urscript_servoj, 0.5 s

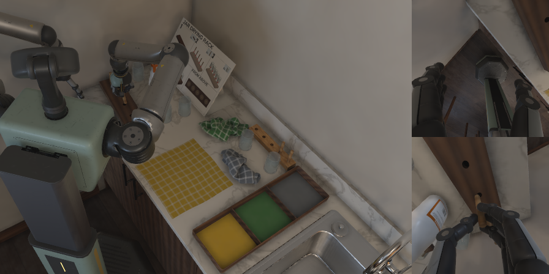R joints 107 10 -114 94 -59 2 59, 576 22 1028, 25 12 -96, -44 90 0, 9, tips 0 -12 145, 23 3 145, 0 14 148, -23 4 145. L joints 140 37 -139 128 -56 21 -100, 432 222 1094, 0 0 -100, 0 -100 0, 126, tips 0 76 145, 23 -74 147, 0 -74 147, -23 -74 147. Torso joints 815. Base. Camera -668 -554 2320, 64 9 -76, 22 -97 8
servoj([1.8759, 0.1727, -1.9918, 1.6443, -1.0375, 0.0319, 1.0266]) # right
rq_move(238) # right
set_thumb([0.000, -0.012, 0.145]) # right
set_index([0.023, 0.003, 0.145]) # right
set_middle([0.000, 0.014, 0.148]) # right
set_ring([-0.023, 0.004, 0.145]) # right
servoj([2.4434, 0.6522, -2.4305, 2.2324, -0.9783, 0.3744, -1.7431]) # left
rq_move(0) # left
set_thumb([0.000, 0.076, 0.145]) # left
set_index([0.023, -0.074, 0.147]) # left
set_middle([0.000, -0.074, 0.147]) # left
set_ring([-0.023, -0.074, 0.147]) # left
set_torso([0.815])
set_base([0.000, 0.000, 0.0000])

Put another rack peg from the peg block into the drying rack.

servoj([1.8747, 0.1801, -1.9931, 1.6521, -1.0347, 0.0261, 1.0266]) # right
rq_move(255) # right
set_thumb([0.000, -0.006, 0.142]) # right
set_index([0.023, 0.004, 0.145]) # right
set_middle([0.000, 0.001, 0.143]) # right
set_base([0.000, 0.000, 0.0004])
